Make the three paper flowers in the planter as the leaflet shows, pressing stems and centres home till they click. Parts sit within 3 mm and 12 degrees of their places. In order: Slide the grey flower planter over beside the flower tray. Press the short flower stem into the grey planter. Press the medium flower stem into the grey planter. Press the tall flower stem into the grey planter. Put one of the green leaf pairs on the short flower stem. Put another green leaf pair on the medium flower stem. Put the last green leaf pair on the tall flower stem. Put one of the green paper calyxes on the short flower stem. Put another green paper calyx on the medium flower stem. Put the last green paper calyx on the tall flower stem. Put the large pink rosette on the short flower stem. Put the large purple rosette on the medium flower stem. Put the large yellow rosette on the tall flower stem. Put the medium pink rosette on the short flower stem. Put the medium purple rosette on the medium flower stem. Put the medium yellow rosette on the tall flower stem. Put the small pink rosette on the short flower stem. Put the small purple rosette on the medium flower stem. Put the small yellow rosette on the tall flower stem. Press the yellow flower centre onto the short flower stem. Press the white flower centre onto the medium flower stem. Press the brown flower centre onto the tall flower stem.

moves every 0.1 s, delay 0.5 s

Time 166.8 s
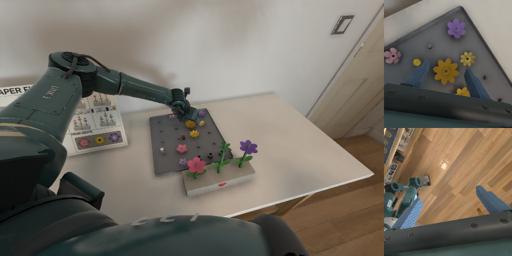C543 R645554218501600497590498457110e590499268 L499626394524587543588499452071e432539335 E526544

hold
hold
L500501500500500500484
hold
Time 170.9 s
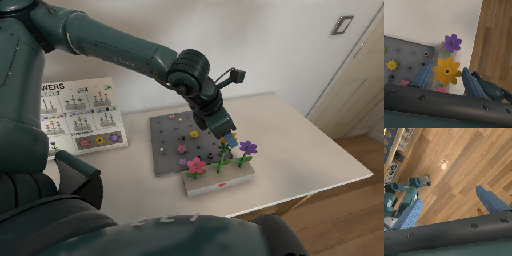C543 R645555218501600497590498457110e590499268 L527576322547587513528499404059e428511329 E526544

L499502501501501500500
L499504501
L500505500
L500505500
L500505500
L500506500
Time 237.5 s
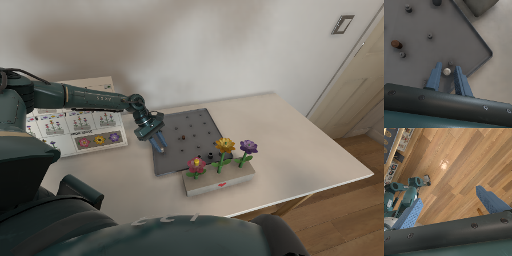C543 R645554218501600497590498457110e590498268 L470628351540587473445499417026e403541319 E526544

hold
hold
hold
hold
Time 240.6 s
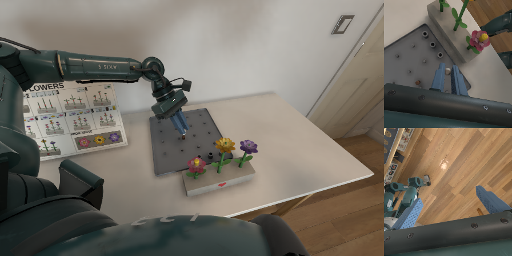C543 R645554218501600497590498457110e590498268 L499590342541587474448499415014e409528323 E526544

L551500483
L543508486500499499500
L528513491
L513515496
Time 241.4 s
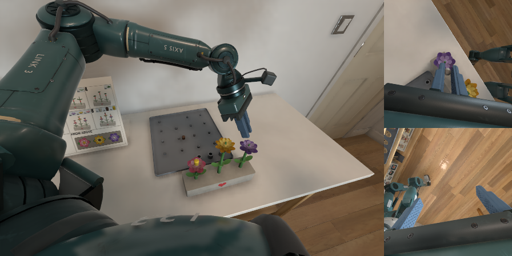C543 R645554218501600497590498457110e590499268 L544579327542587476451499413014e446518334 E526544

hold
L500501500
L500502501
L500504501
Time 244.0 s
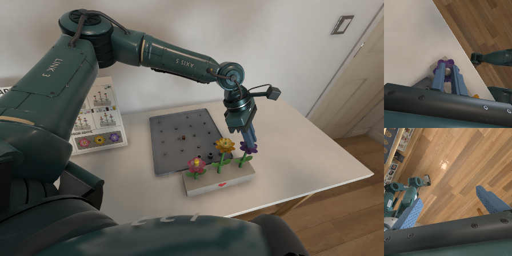C543 R645554218501600497590498457110e590499268 L548588326543587476452499412014e451520335 E526544

L485497512
L473500521
L464508528500501500500
L460515532
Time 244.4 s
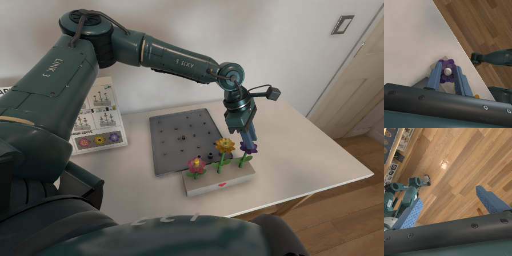C543 R645554218501600497590498457110e590499268 L548588326543587476452500412026e451521335 E526544

L459519534500502501500e469514496
L459521533e476513496
L460522533500502500500e478516496
L460524532500502500500e481516496
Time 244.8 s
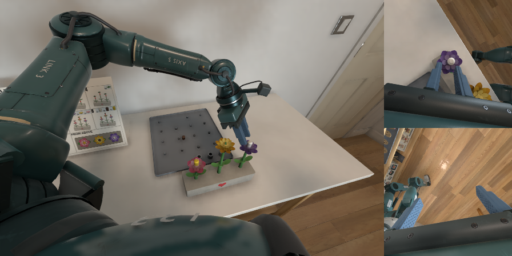C543 R645554218500600497590498457110e590499268 L542587331543587476452500412026e444522335 E526544

L461526531500502500500
L461528531500502500500
L463529530
L466529527501502501500
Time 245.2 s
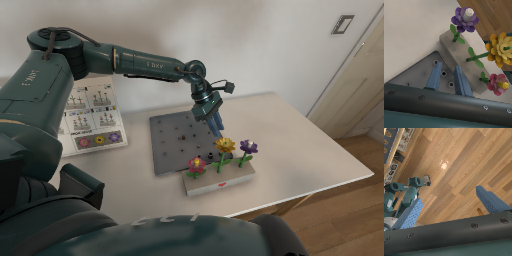C543 R645554218500600497590498457110e590498268 L524595345542587475450499414026e431528334 E526544

L472528523
L481525516500501500500
L490521509
L497513503
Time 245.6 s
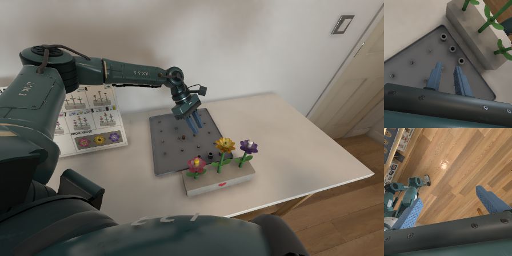C543 R645554218501600497590498457110e590498268 L506606359541587473447499415026e424536332 E526544

hold
L500501500
hold
hold
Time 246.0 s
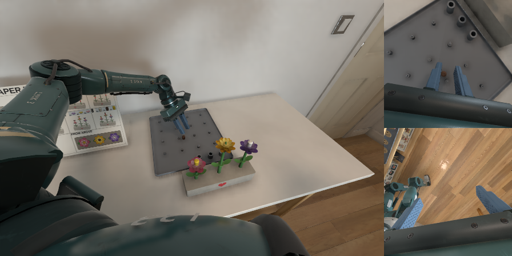C543 R645554218501600497590498457110e590498268 L494618368541587472445499416026e423543332 E526544

L501505500
L501510501
L501513501
L500512501e505501501
L500510501e503501500
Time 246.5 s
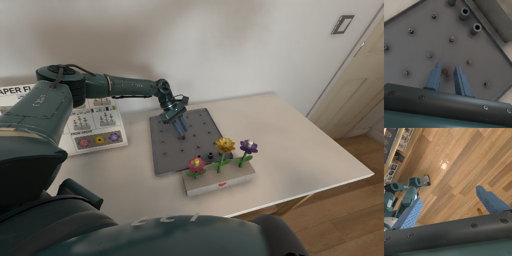C543 R645554218501600497590498457110e590498268 L493621369541587472445499416026e424544332 E526544

L500507501
L499505500
L500502500
L500502500
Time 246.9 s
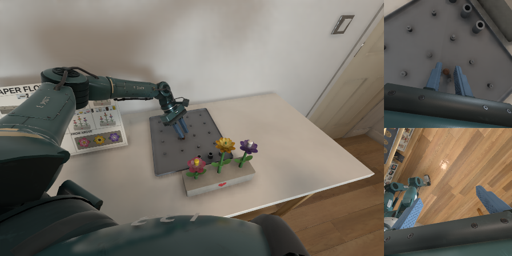C543 R645554218501600497590498457110e590498268 L493625369541587472445499417026e425546332 E526544

hold
hold
L500500500501500500483
hold
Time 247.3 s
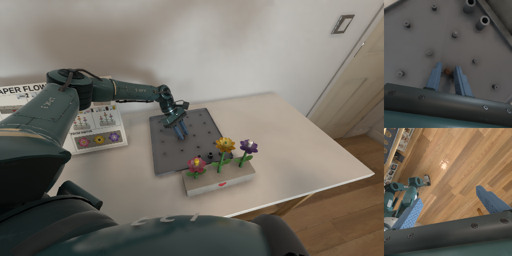C543 R645554218501600497590498457110e590498268 L493628370541587472445499416026e427547333 E526544

hold
hold
L500499500
L500496500
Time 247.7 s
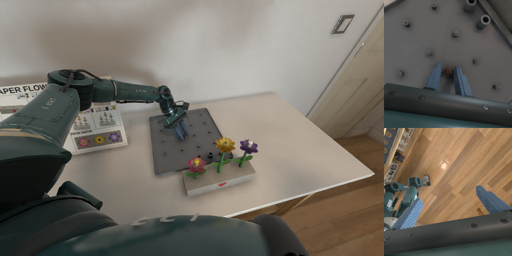C543 R645554218501600497590498457110e590498268 L493629370541587473445499416026e427547333 E526544

L500493500500500500495
L500490500
L500488500
L500488500
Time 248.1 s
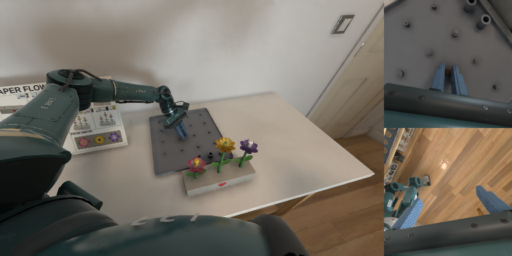C543 R645554218501600497590498457110e590498268 L493629370541587473445500416014e427547333 E526544

L500491500
L500495500
hold
hold
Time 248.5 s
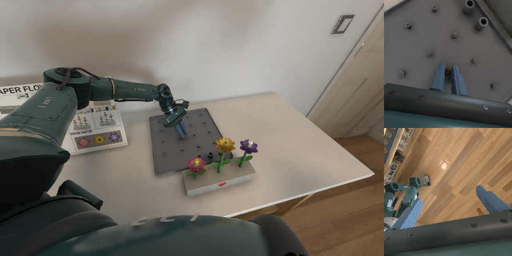C543 R645554218501600497590498457110e590498268 L493626370541587473445500416014e426546332 E526544

hold
L503488494
L508475488500499500500
L515466480
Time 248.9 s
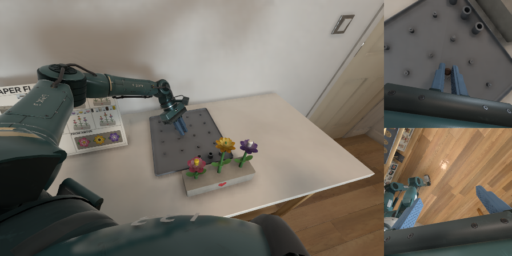C543 R645554218501600497590498457110e590498268 L493622370541587473445500416014e424544332 E526544

L520462472499499500500
L523461467499498500500e493476496
L524461466e496478497
L525462465499499500500e499482498
L525463464499498500500e500483498
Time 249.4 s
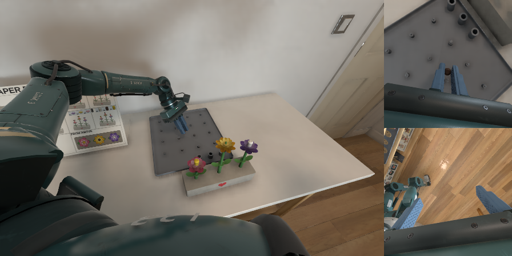C543 R645554218501600497590498457110e590498268 L496615366541587474446500416014e421539331 E526544

L525464463e504481499
L525464463500499500500
L525466463500498500500
L525468462
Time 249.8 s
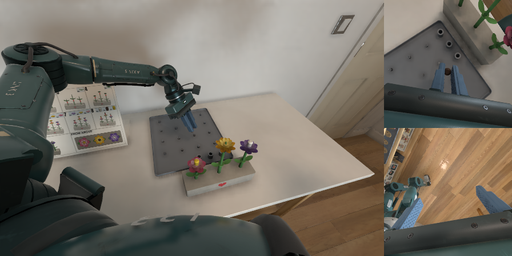C543 R645554218501600497590498457110e590498268 L505600354541587475448500415014e419532330 E526544

L523474465499499500500
L521482470e516483501
L515496479
L508506488
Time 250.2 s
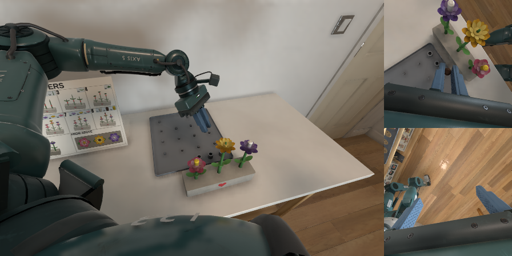C543 R645554218501600497590498457110e590499268 L515584338542588476450500414014e421524329 E526544

L503506496
L500502499500499499500
hold
L500500501500500500500
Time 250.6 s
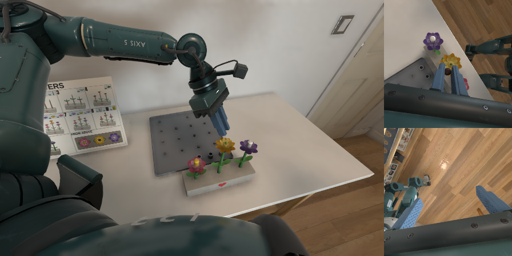C543 R645554218501600497590498457110e590499268 L526573323542588476452499412014e427516330 E526544

hold
hold
hold
L499500499
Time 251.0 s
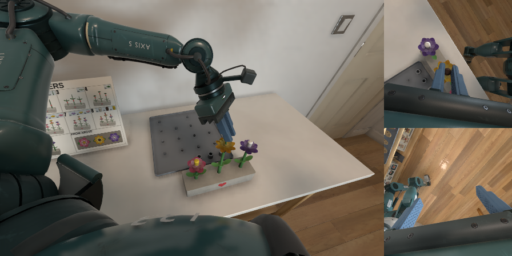C543 R645554218501600497590498457110e590498268 L528574320543587476452499412014e429516330 E526544

L498501500
hold
L500502500
L500504500
L500505500
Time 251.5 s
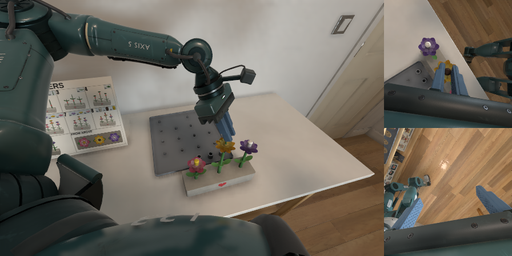C543 R645554218501600497590498457110e590498268 L528574320543587476452499412014e429516330 E526544

L500506500
L500506500
hold
L500501500
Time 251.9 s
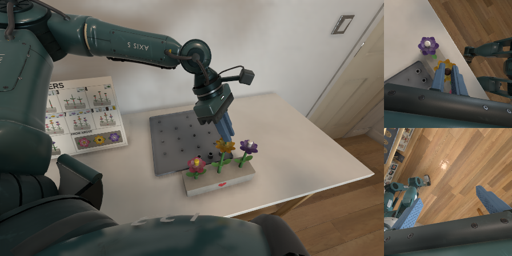C543 R645554218501600497590498457110e590498268 L527575320543587476452499412014e429516330 E526544

hold
hold
L500502500
L500504500
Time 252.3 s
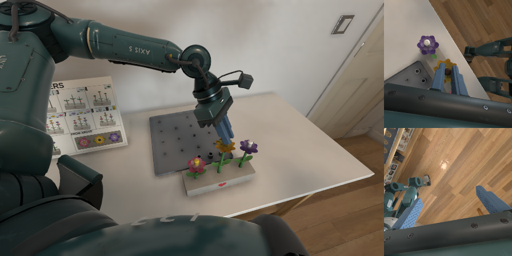C543 R645554218501600497590498457110e590498268 L527577320543587476452499412014e429517331 E526544

L500505500
L500506500
hold
hold
L500504500
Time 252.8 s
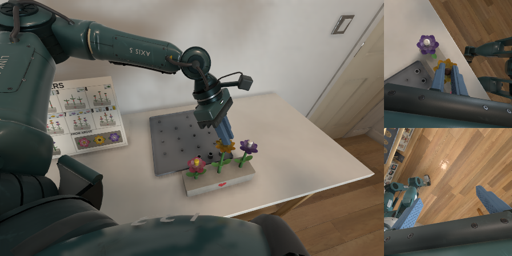C543 R645554218501600497590498457110e590498268 L527578320543587476452499412014e429517331 E526544

L500502500
hold
hold
L500500500500500500500
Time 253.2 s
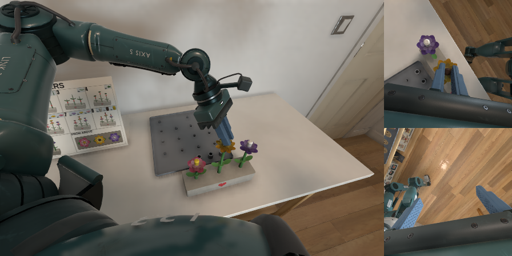C543 R645554218501600497590498457110e590498268 L528578320543587476452500412014e429518331 E526544

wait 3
L500500500500500500514
L500500500500500500512
hold
hold
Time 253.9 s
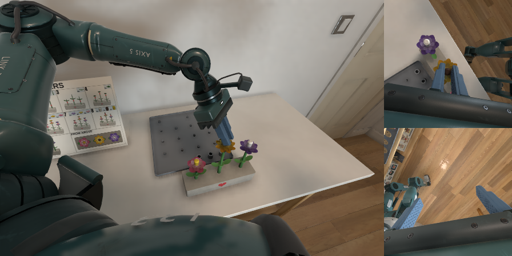C543 R645554218501600497590498457110e590498268 L527578320543587476452499412014e429518331 E526544

L498496500
L493487500
L488477494
L484469481
L483466473500500501540
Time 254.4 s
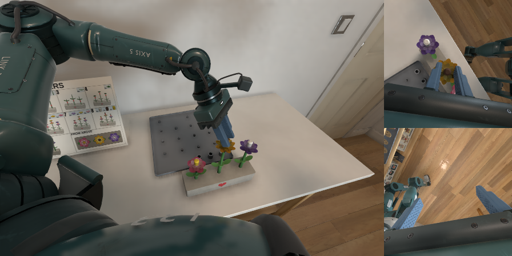C543 R645554218501600497590498457110e590498268 L527578320543587476452499412026e429518331 E526544

L485468475500500501540
L487473481500500500540e487489489
L490480488500500500532
L494487492
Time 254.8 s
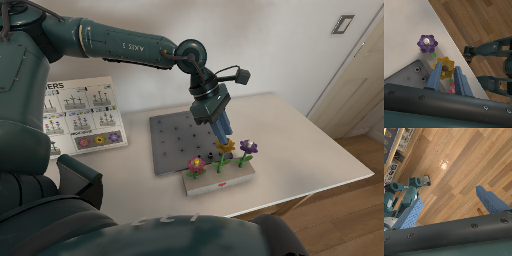C543 R645554218501600497590498457110e590498268 L525573319543587476452500412026e425516329 E526544

hold
L499499499
hold
hold
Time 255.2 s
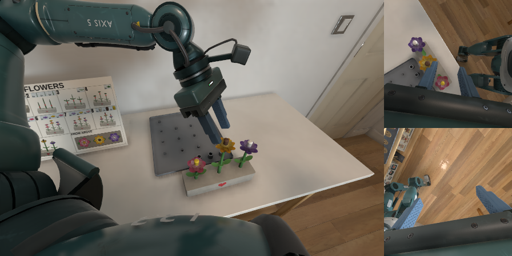C543 R645554218501600497590498457110e590498268 L518559309543587477452500412047e418511324 E526544

hold
hold
hold
hold
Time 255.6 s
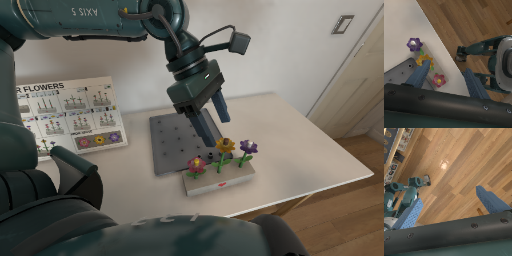C543 R645554218501600497590498457110e590498268 L516556307543587477452500412070e417510323 E526544

hold
hold
hold
hold
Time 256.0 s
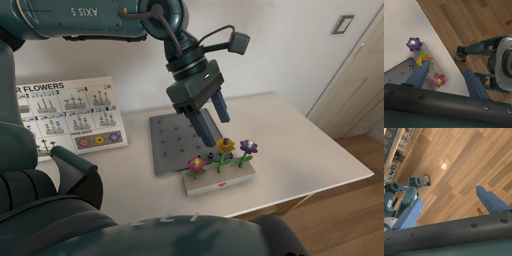C543 R645554218501600497590498457110e590498268 L516556307543587477452500412070e417510323 E526544

hold
hold
hold
hold
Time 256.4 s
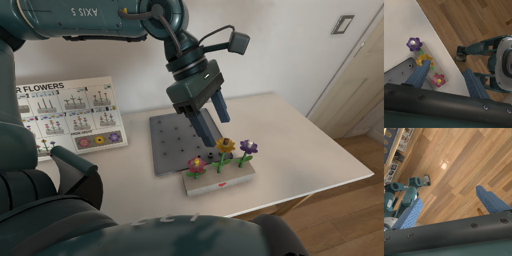C543 R645554218501600497590498457110e590498268 L516556307543587477452500412070e417510323 E526544

done
